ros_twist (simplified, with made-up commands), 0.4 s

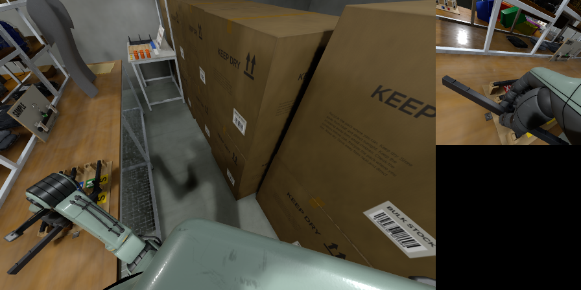R 629 -80 144, 2 21 -98, 99 -13 -1, 6, tips 20 43 149, 31 68 150, 8 68 150, -14 52 67. Base. Head -75 48. Camera 52 -76 725, 18 -65 -74, -96 -26 0

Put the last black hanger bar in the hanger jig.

twist: {linear: {x: 0.000, y: 0.002, z: 0.000}, angular: {x: 0.00, y: 0.00, z: 0.00}}
gripper: {position: 0.000}
thumb: {thumb_x: 0.000, thumb_y: 0.000, thumb_z: 0.000}
index: {index_x: 0.000, index_y: 0.000, index_z: 0.000}
middle: {middle_x: 0.000, middle_y: 0.000, middle_z: 0.000}
ring: {ring_x: 0.000, ring_y: 0.000, ring_z: 0.000}
cmd_vel: {linear: {x: 0.036, y: -0.001}, angular: {z: -0.152}}
head: {pan: 0.00, tilt: 0.00}
